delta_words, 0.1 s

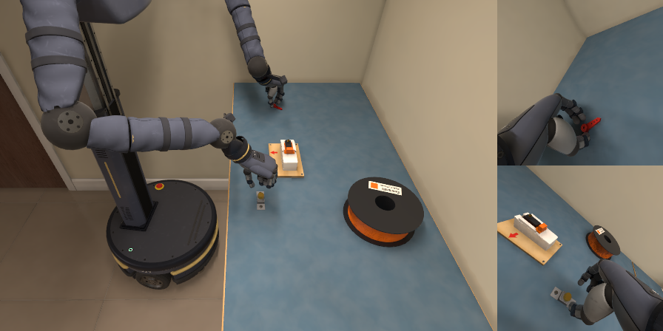R 42 653 605, 0 100 -1, 100 0 4, 21, tips 15 22 124, 15 72 126, 6 44 74, -10 40 66, -21 39 60. L 114 710 1117, 0 100 0, -62 0 -78, 23, tips 16 -28 124, 23 -67 125, 6 -67 124, -10 -40 65, -22 -39 59. Base. Camera 729, 1 69 72, 100 -1 0

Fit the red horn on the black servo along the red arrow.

R right 0 close 1t500500500i500500500m500500500r500500500l500499499 L down 1 close 3t500499500i500499500m500500501r500500501l500500501 B500500500
